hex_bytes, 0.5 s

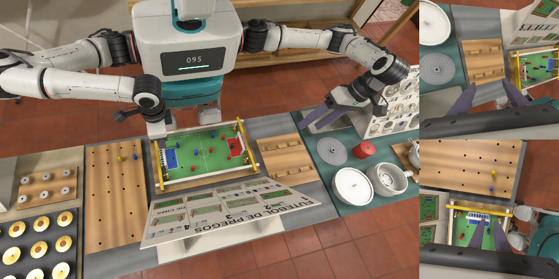R -108 664 329, 1 100 0, -23 0 97, 24. L 401 608 385, -33 94 -8, -91 -34 -22, 76. Base. Camera 747, 7 89 46, 100 -8 0

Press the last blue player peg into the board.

C9C7A38CB80581B7FDC7A800800800800800800674800800800
